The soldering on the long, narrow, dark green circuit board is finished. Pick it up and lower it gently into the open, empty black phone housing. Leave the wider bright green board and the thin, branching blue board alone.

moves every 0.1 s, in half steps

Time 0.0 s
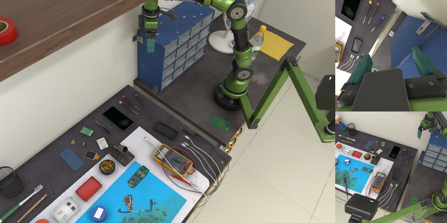C553 R497678472500600500489500599094e575628469

R500500500500500500497
R501504487500498500500
R502512468500494500493
R501520446500488500500
R500526428500484500496
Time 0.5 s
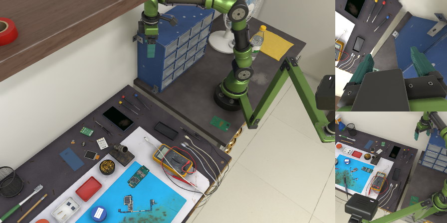C553 R498681466500600500485500599087e575628468

R500536413500484500500
R501538405500484500497
R503540399498482499500
R503538399498482499496
R503538399499482502500
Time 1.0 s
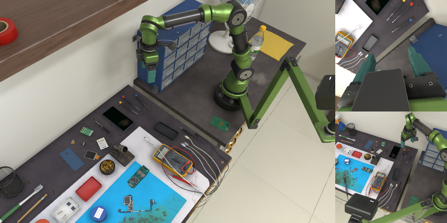C553 R498692437500600500467500594077e572630462

R503538399499482502497
R503540399500484500500
R503538399500484500496
R502538401497482501500
R503538399497482501497
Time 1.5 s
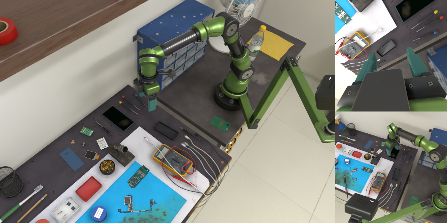C553 R499703409500600500452500588067e565636452

R503538399500484500500
R503540399500484500496
R502540401499482502500
R502538401499482502497
R500542402500484500500
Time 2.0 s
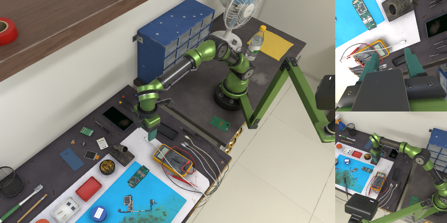C553 R499714381500600501438499578060e556648436

R501550405498484499496
R501562414497482501500
R500576426499482502500
R500584444499484502500
R498584462500484500500
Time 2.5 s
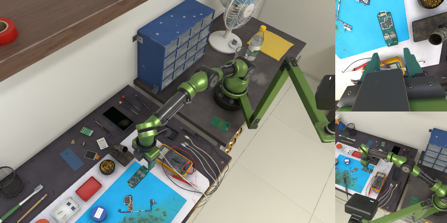C553 R500734361500600501426499568056e552670419

R498572480498486499500
R499560493497490501500
R497542497499494502500
R498526499
R500512500
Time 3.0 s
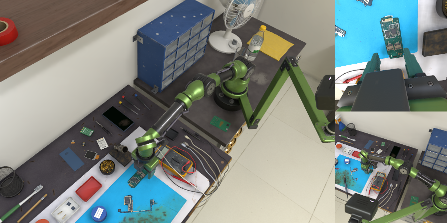C553 R500747359500600500422499562056e550678417

hold
hold
R495504511
R494510519498498499500
R498514516
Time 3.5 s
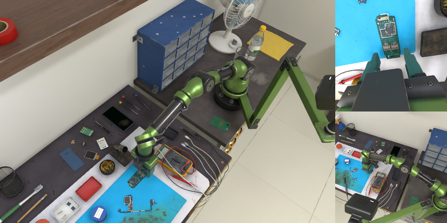C553 R499748361500600499421500562056e549676419

R499516508
R499516502
R502518501
R500514500
R500508500
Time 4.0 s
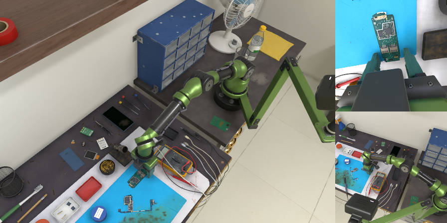C553 R499752362500600499421500562056e549676419

R500504500500498500500
hold
hold
R500504500500500500471
hold
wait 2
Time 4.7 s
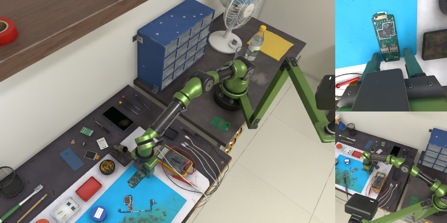C553 R499752362500600500421500561053e549676419

hold
hold
hold
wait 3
R500492500
R500476500500498500500
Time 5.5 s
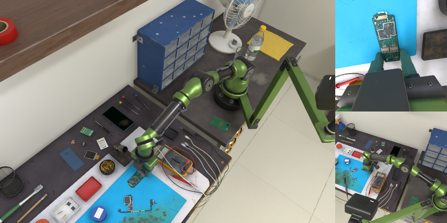C553 R499752362500600500421500561041e549676419

R500456500500488500500
R502442505500474500500
R506432516500460500500
R509428530500450500500
R514438549501446498500
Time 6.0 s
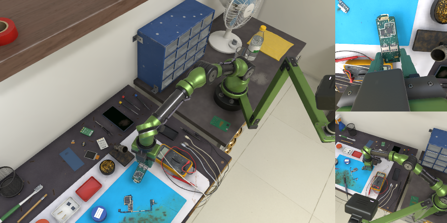C553 R500735365500600499407500536041e551665424

R519454564501446498500
R521472574500446500500
R523488579502446501500
R524496582503446499500e512448570
R524500582501446498500
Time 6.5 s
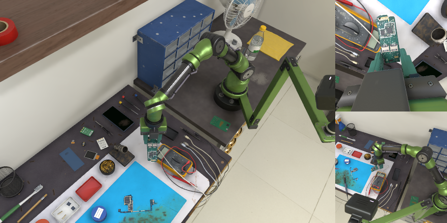C553 R505728383500600500401500489041e554647442

R524500582500446500500
R524500582500446500500
R522504581501446498500
R521512578503448499500
R520524567502450501500
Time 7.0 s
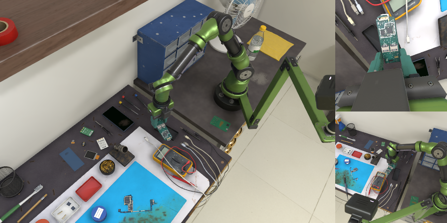C553 R513730408500600500422500437041e561637458

R517532553500454500500
R510534532501464498500
R504532512500474500500
R500524504500484500500
R499514502500492500500
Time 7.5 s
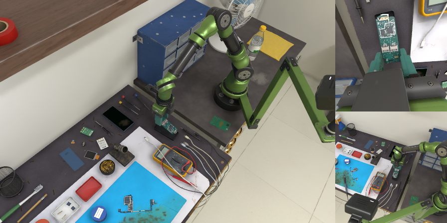C553 R515738416500600500446500416041e560637463

hold
hold
hold
R499510502
R499520502500498500500
R497522501
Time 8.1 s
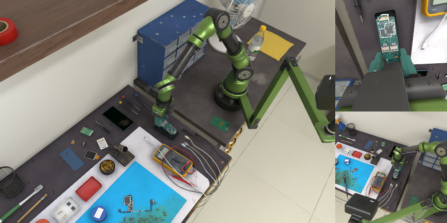C553 R515741417500600500447500415041e558638463

R497522501500498500500
R500524500
R502526501
R500526500
R500524500
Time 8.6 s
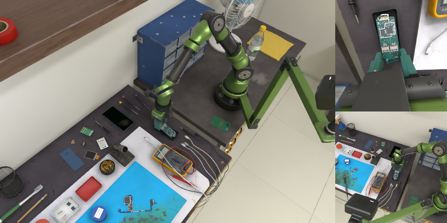C553 R515748417500600500448500415041e555641462

R502520501
R502516501
hold
R501502498
hold
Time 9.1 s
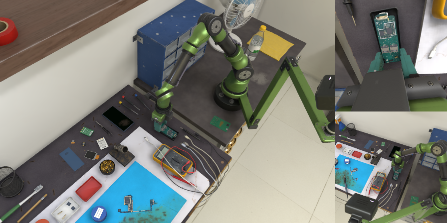C553 R515751417500600500448500415041e553642461

hold
R500500500500500500514
R500500500500500500512
hold
hold
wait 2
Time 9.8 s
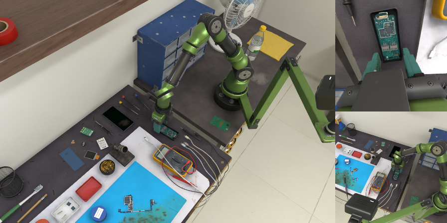C553 R515751417500600500448500415053e553642461

R500498500500500500540
R500490500500500500540
R500478500500500500540
R500456500500500500540
R499436502500500500538
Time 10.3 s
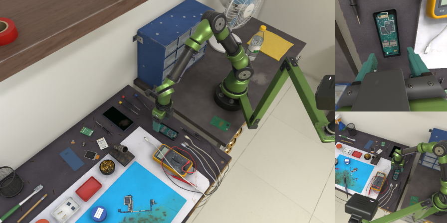C553 R515744417500600500448500415078e556640462

R499422502
R500414500
R499422502
R500438500
R498466499
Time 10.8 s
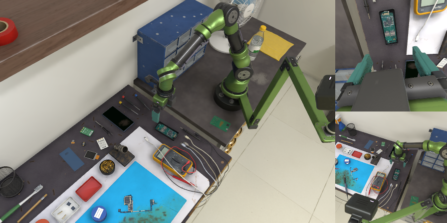C553 R515724417500600500448500415094e566633464

R500490500
R500500500
hold
hold
hold
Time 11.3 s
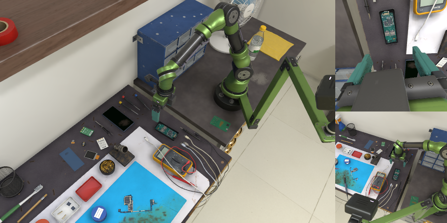C553 R515724417500600500448500415094e566633464

hold
hold
hold
hold
hold
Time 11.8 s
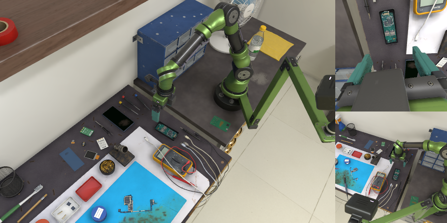C553 R515724417500600500448500415094e566633464

done
